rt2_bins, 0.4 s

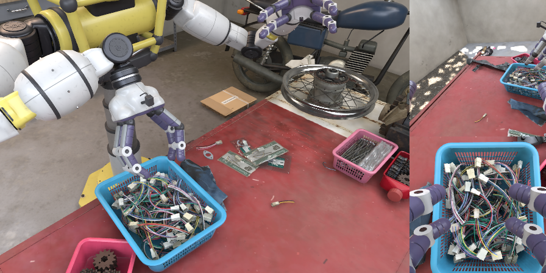R 645 -300 853, 54 -9 -84, -18 -98 -1, 94, tips 29 -60 236, 29 59 235, -29 59 234, -29 -59 235. L 720 290 1141, 39 -92 -7, -90 -37 -21, 202, tips 29 117 235, 29 -117 234, -29 -117 234, -29 117 234. Camera 1206 -759 1500, -51 61 -61, 75 66 2

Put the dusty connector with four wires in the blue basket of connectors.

0 120 129 144 128 128 128 136 128 131 126 128 128 128 128 128 128 128 128 128 128 128 128 128 128 128 0 128 128 128 128 128 128 128 128 128 128 128 128
